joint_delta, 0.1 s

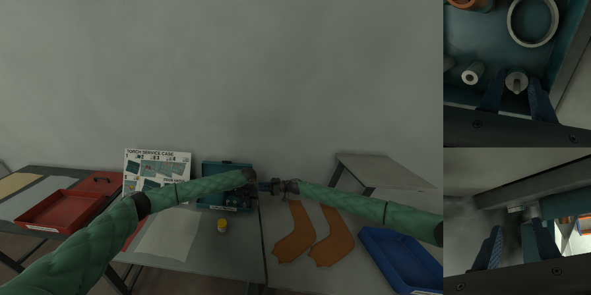R joints 55 58 -80 91 -30 26 -90, 834 -280 42, 42 82 -37, -89 46 0, 40. L joints 62 12 -81 90 62 -93 65, 716 -162 26, 0 1 -100, -18 -98 -1, 32. Torso joints 752. Camera 156 -10 717, 87 -4 -49, -5 -100 0

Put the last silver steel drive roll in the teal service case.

R499497500498499499500500 L505501508506507493501504
